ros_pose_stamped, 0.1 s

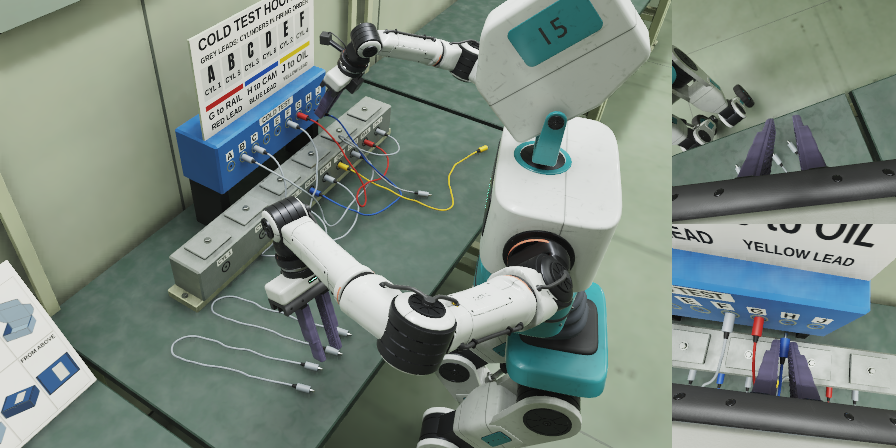R 591 -347 223, 44 -14 -89, -31 -95 0, 14. L 371 347 201, -32 19 -93, 50 87 0, 27. Base. Camera 185 977 1103, 20 -71 -68, -96 -28 1
right_pose: {position: {x: 0.5908, y: -0.3467, z: 0.2232}, orientation: {x: 0.959, y: -0.150, z: 0.236, w: 0.039}}
right_gripper: {position: 0.0137}
left_pose: {position: {x: 0.3707, y: 0.3470, z: 0.2005}, orientation: {x: -0.252, y: -0.949, z: -0.050, w: 0.183}}
left_gripper: {position: 0.0273}
base: {forward: 0.0000, left: 0.0000, turn_left: 0.000}

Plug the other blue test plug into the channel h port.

right_pose: {position: {x: 0.5943, y: -0.3480, z: 0.2231}, orientation: {x: 0.959, y: -0.150, z: 0.239, w: 0.039}}
right_gripper: {position: 0.0004}
left_pose: {position: {x: 0.3706, y: 0.3471, z: 0.2004}, orientation: {x: -0.252, y: -0.949, z: -0.050, w: 0.184}}
